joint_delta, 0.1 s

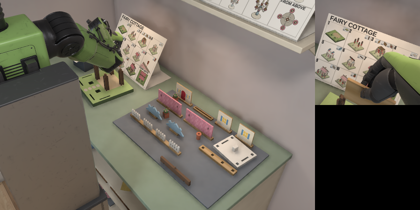R joints 26 38 64 -71 83, 558 -580 1038, 29 -2 -96, 2 -100 2, 1, tips 15 38 125, 24 55 125, 7 53 125, -10 43 56. Torso joints 898. Base. Camera -744 92 1859, 62 -46 -64, -59 -81 1

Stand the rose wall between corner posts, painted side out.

R503499492507499499t500517494i498491497m499490495r500500500 B500500500
